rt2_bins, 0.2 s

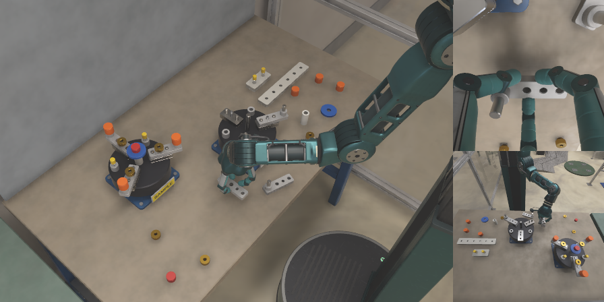R 453 134 55, 0 1 -100, -74 68 1, 30, tips 0 -19 150, 16 9 150, -28 16 152. Camera 120 824 1221, 28 -53 -80, -88 -48 1

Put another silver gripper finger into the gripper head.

0 128 128 142 128 128 128 229 128 128 128 128 128 128 128 128 128
